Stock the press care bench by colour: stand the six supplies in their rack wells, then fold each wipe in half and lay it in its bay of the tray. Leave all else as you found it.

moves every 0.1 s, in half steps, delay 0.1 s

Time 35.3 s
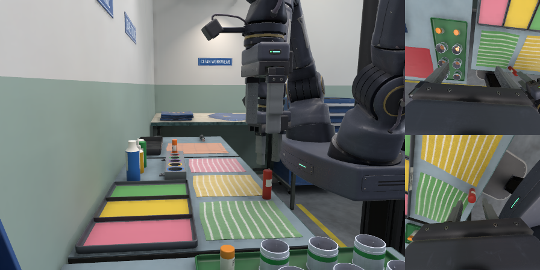C509 R541549438499600500581501559046e558431487 L524517376500600500489500599110e592423390

R500528500
R498534500
R500538504500500500496
R502536504498500500496
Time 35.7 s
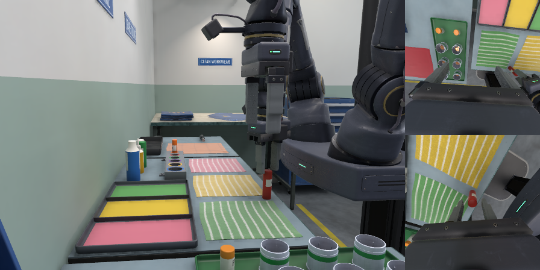C509 R541555437499600500581500559042e557434483 L524517376500600500489500599110e592423390

R502530502
R500520502500500500496
R500510502
hold
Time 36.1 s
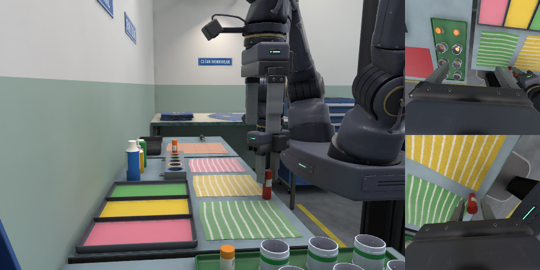C509 R541561438500600500581500559038e555437479 L524517376500600500489500599110e592423390

hold
R502498500500500500496
hold
hold
hold
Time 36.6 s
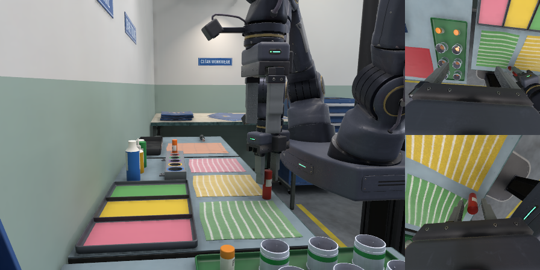C509 R541561437500600500581500559041e555437478 L524517376500600500489500599110e592423390

hold
R502498504498500500496
hold
R502500502500500500496
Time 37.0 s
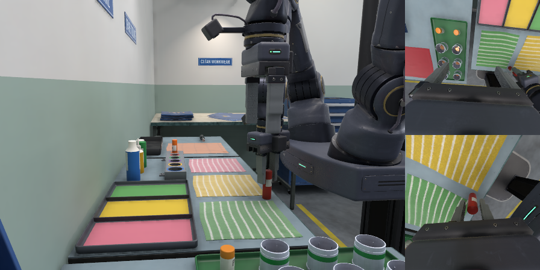C509 R541561438500600500581500559033e555437479 L524517376500600500489500599110e592423390

hold
R502498500500500502496
hold
R502498502500500500496
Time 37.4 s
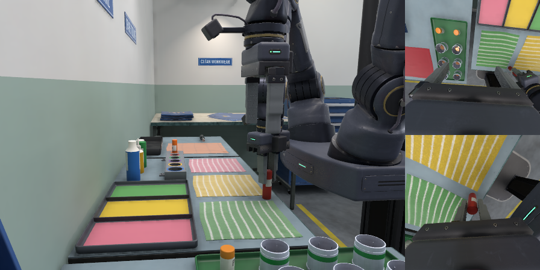C509 R541561437500600500581501559025e555437478 L524517376500600500489500599110e592423390

hold
R500500502500500500496
hold
hold
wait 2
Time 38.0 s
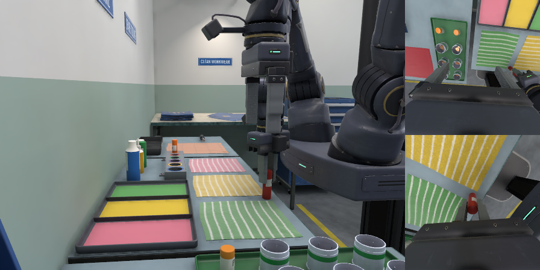C509 R541561437500600500581500559022e555437478 L524517376500600500489500599110e592423390

R502490502
R502478502
R504464502
R502452504
R500442510
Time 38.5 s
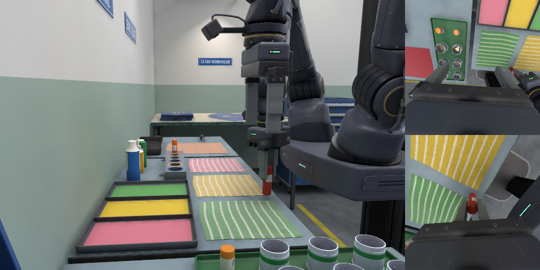C509 R541557438499600500581501559022e556435481 L524517376500600500489500599110e592423390

R496438516
R484446530e499478556
R470462546e489484558
R459480558e487490552
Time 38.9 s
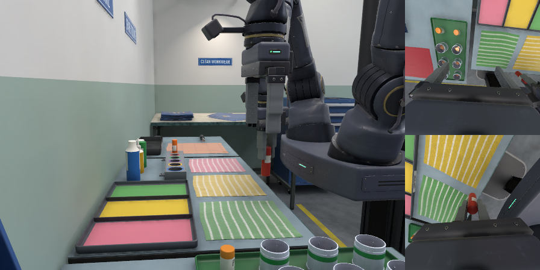C509 R540545441499600500581501559022e559429491 L524517376500600500489500599110e592423390

R457494560e486494542
R457498560
R455498558
R455500558
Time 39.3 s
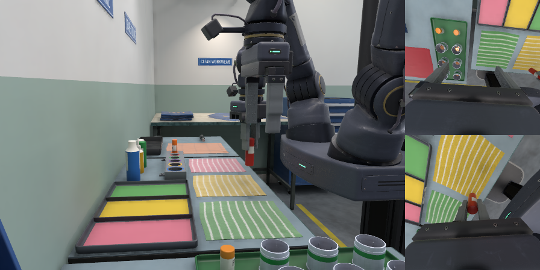C509 R530543453500600500581500559022e555428501 L524517376500600500489500599110e592423390

R455500558
R457500558
R457500560
R457500560
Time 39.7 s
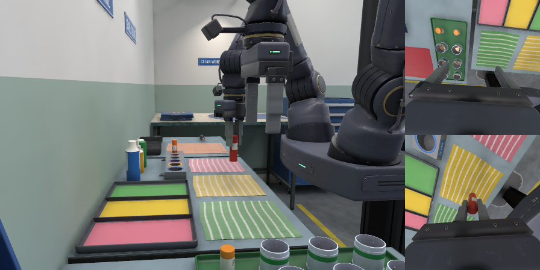C509 R520543465500600500581500559022e552428509 L524517376500600500489500599110e592423390

R459498558
R459498560
R459498560
R459498558
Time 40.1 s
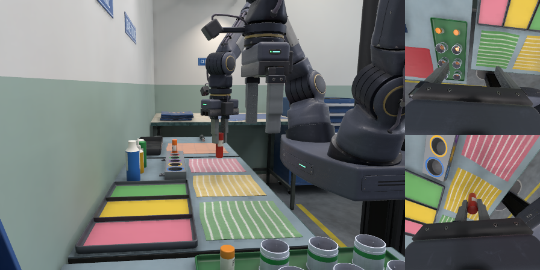C509 R511543477500600500581501559022e550428516 L524517376500600500489500599110e592423390

R459498558
R459500556
R459500556
R457500560
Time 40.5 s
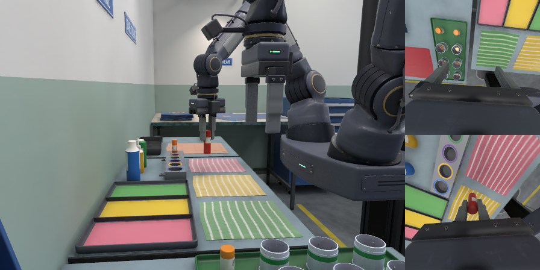C509 R502543489500600500581500559022e548430522 L524517376500600500489500599110e592423390

R457500562
R457500562
R457502558
R459500556
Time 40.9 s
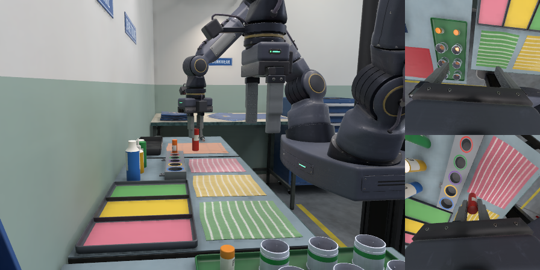C509 R492543502500600500581500559022e545432527 L524517376500600500489500599110e593423390

R457500558
R459498558
R459498558
R461502558
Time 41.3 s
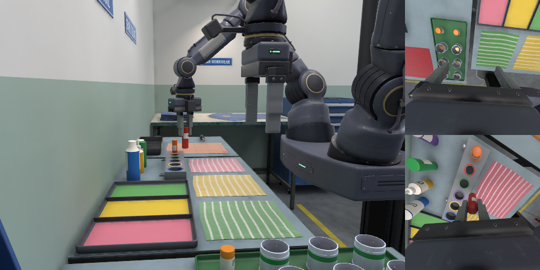C509 R483543514500600500581500559022e541435531 L524517376500600500489500599110e593423390

R465508554
R472520544
R482528526
R490528514
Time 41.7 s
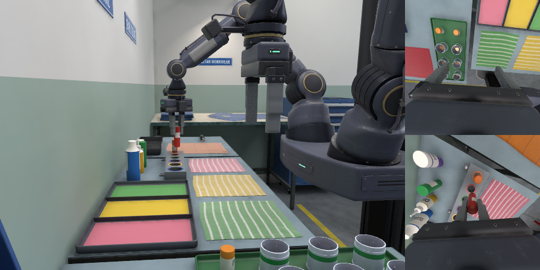C509 R475546525500600500581500559022e537439535 L524517376500600500489500599110e593423390

R498522506
R502512502
hold
hold
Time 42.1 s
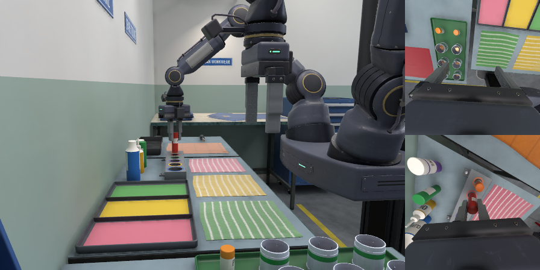C509 R474551527499600500581501559022e534442535 L524517376500600500489500599110e593423390

hold
hold
hold
R502498498
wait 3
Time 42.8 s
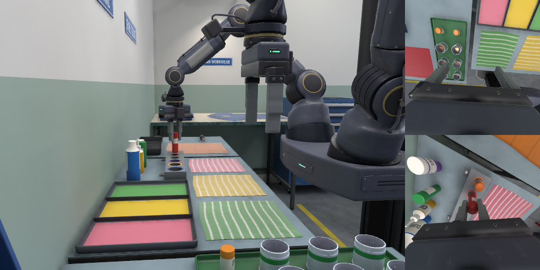C509 R474551526499600500581501559022e534442535 L524517376500600500489500599110e593423390

R500500500
R500502498
R500506498
R500510498
R500516500
